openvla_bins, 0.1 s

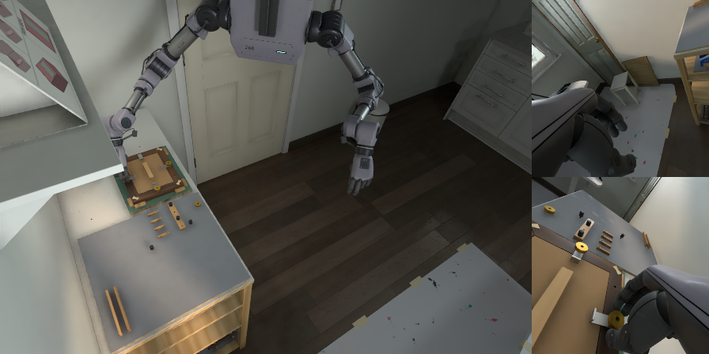R -596 -5 1410, -8 69 72, 27 71 -65, 28, tips 15 25 124, 22 68 125, 5 68 125, -11 40 64, -27 37 59. L 328 37 1281, -9 68 73, 14 -72 68, 34, tips 15 -23 124, 23 -71 125, 5 -71 125, -11 -40 66, -27 -38 60. Base. Camera 1142, 8 -67 -73

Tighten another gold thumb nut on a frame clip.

129 128 128 131 106 102 50 128 128 128 128 128 128 128 128 128 128 128 128 128 128 128 128 128 128 128 128 128 90 128 128 128 128 128 128 128 128 128 128 128 128 128 128 128 128 128 128
